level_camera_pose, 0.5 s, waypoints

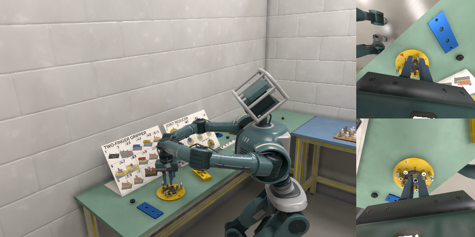R -81 773 1363, 2 99 -13, 100 -1 8, 13. L -96 742 1236, 0 100 0, -100 0 9, 19. Base. Camera 861, -2 31 95, 100 6 0
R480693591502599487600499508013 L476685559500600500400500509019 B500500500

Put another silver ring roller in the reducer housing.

R479695591501599487600500508000 L476685559499600499400499509019
